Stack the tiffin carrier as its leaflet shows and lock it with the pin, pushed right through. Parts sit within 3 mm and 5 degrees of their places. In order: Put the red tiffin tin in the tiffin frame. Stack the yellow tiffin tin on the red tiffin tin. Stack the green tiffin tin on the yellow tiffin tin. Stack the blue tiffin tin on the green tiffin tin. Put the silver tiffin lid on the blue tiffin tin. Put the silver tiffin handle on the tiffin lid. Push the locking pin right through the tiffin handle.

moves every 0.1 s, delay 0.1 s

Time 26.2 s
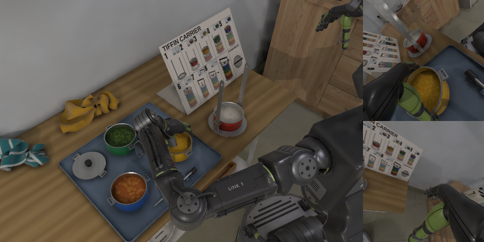C548 R623636464500600500460500592096t515488623i521606624m504606625r487607622l472604602e702617459 L493713412500600500426500433096t516514621i522386619m504388622r487391620l473395602e502673331

Lt498480504m500513503
hold
Lm501512502
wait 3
L501499500
L501490500
L501478500
L501465501t497480503i499516505m501513502r501504501
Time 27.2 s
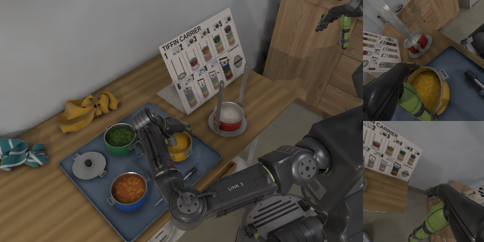C548 R622636464500600500460500592096t515488623i521606624m504606625r487607622l472604602e702617459 L492709412500600500426500433096t516514621i522385619m504388623r487391620l472397603e502672331

L501458501
L502463501
L502475501
L501487501t496482502m501514502
hold
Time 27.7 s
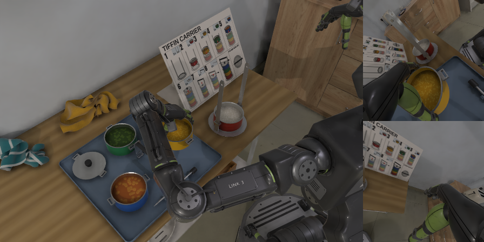C548 R623636464500600500460500592096t515488623i521606624m504606625r487607622l472604602e702617459 L493694412500600500426500433096t516513622i522385619m504387622r487391620l472396603e501668334

hold
L501498500
L502496499500499500500m501515502r502506502
L509489496500495500500
L517480491500491500500
L525470486500486501500
